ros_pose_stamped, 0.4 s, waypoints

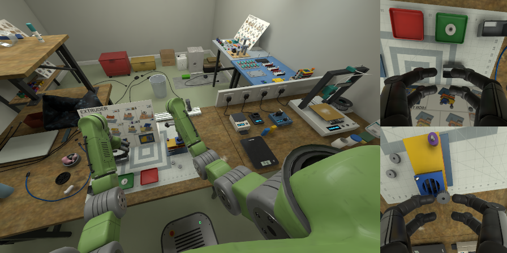R 576 -128 110, -3 -14 -99, 98 -20 0, 29, tips 19 -22 131, 18 22 131, -18 22 130, -18 -22 130. L 538 249 138, 0 0 -100, 2 100 0, 22, tips 18 19 131, 18 -19 130, -18 -19 130, -18 18 130. Base. Camera 108 -21 787, 60 -19 -78, -29 -96 0
right_pose: {position: {x: 0.5755, y: -0.1277, z: 0.1096}, orientation: {x: 0.774, y: 0.629, z: -0.057, w: 0.046}}
right_gripper: {position: 0.0287}
right_thumb: {thumb_x: 0.0185, thumb_y: -0.0223, thumb_z: 0.1306}
right_index: {index_x: 0.0184, index_y: 0.0223, index_z: 0.1309}
right_middle: {middle_x: -0.0184, middle_y: 0.0215, middle_z: 0.1304}
right_ring: {ring_x: -0.0184, ring_y: -0.0215, ring_z: 0.1300}
left_pose: {position: {x: 0.5384, y: 0.2490, z: 0.1382}, orientation: {x: 0.008, y: 1.000, z: 0.000, w: 0.000}}
left_gripper: {position: 0.0222}
left_thumb: {thumb_x: 0.0184, thumb_y: 0.0192, thumb_z: 0.1305}
left_index: {index_x: 0.0184, index_y: -0.0190, index_z: 0.1302}
left_middle: {middle_x: -0.0184, middle_y: -0.0190, middle_z: 0.1302}
left_ring: {ring_x: -0.0184, ring_y: 0.0184, ring_z: 0.1301}
base: {forward: 0.0000, left: 0.0000, turn_left: 0.000}

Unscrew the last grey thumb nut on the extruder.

right_pose: {position: {x: 0.5722, y: -0.1270, z: 0.1091}, orientation: {x: 0.839, y: 0.540, z: -0.062, w: 0.040}}
right_gripper: {position: 0.0285}
right_thumb: {thumb_x: 0.0185, thumb_y: -0.0222, thumb_z: 0.1306}
right_index: {index_x: 0.0184, index_y: 0.0231, index_z: 0.1309}
right_middle: {middle_x: -0.0184, middle_y: 0.0212, middle_z: 0.1303}
right_ring: {ring_x: -0.0184, ring_y: -0.0217, ring_z: 0.1301}
left_pose: {position: {x: 0.5383, y: 0.2489, z: 0.1382}, orientation: {x: 0.008, y: 1.000, z: 0.000, w: 0.000}}
left_gripper: {position: 0.0224}
left_thumb: {thumb_x: 0.0184, thumb_y: 0.0189, thumb_z: 0.1299}
left_index: {index_x: 0.0184, index_y: -0.0186, index_z: 0.1302}
left_middle: {middle_x: -0.0184, middle_y: -0.0186, middle_z: 0.1302}
left_ring: {ring_x: -0.0184, ring_y: 0.0186, ring_z: 0.1302}
base: {forward: 0.0000, left: 0.0001, turn_left: 0.000}
